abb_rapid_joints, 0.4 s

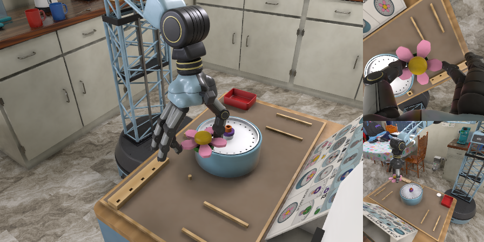R joints 66 87 63 69 97 -55 -62, 781 -512 189, 20 -9 -97, -42 -91 0, 86, tips 0 -56 176, 30 105 171, 0 54 178, -30 105 171. Torso joints 783. Camera 1179 -950 666, -59 57 -58, 71 70 -4
MoveAbsJ [66.0,86.6,63.2,69.2,97.1,-54.8,-62.4], vmax, fine, tool0;
g_MoveTo 86.4;
Set_thumb [0.0,-55.9,175.8];
Set_index [30.3,104.8,170.9];
Set_middle [0.0,53.8,178.4];
Set_ring [-30.3,105.1,170.8];
Set_torso [783.2];

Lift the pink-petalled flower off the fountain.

MoveAbsJ [66.6,89.4,65.2,62.5,100.2,-56.1,-76.5], vmax, fine, tool0;
g_MoveTo 71.6;
Set_thumb [0.0,-51.8,175.8];
Set_index [30.3,105.3,170.8];
Set_middle [0.0,47.4,178.3];
Set_ring [-30.3,104.8,170.9];
